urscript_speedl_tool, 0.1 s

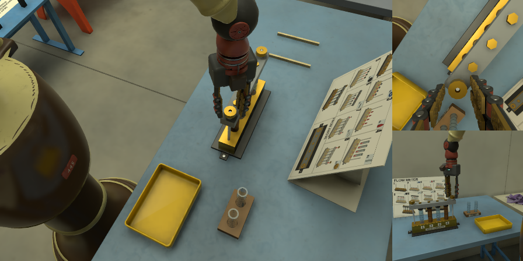R 43 632 443, 0 100 0, 97 0 25, 42. Camera 1668, -6 86 52, 100 7 0

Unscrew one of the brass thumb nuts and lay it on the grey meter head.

speedl(in_tool([0.001, -0.004, 0.004, 0.03, 0.03, 2.07]), a=5)
rq_move(174)
